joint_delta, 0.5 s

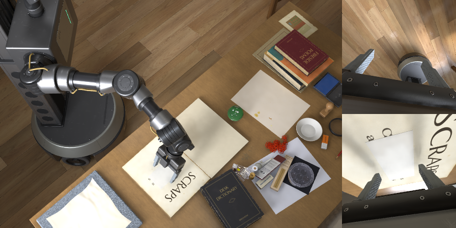R joints 100 4 110 55 70 44 -20, 566 -545 785, -30 -30 -91, 72 -69 0, 88. L joints 124 38 -122 84 -84 27 129, 564 386 902, 0 0 -100, 0 -100 0, 110. Torso joints 540. Camera 650 -1066 2364, -4 44 -90, 100 3 -3

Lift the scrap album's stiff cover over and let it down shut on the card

R550441516551478503614488
